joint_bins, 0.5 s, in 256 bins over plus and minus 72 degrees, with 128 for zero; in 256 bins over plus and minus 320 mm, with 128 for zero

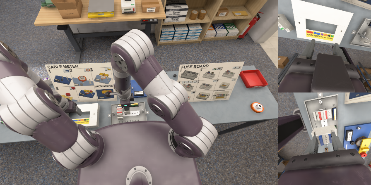R joints -43 56 -14 129 3 10 128, 308 48 176, -1 0 -100, 100 5 -1, 45. L joints 38 36 20 124 -80 0 43, 280 363 172, 0 0 -100, 1 -100 0, 64. Torso joints 854. Base. Camera 6 -4 910, 46 -4 -89, -8 -100 0

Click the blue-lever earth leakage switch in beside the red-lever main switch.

126 149 137 110 129 117 131 94 128 127 129 128 128 128 128 173 128 128 128 128
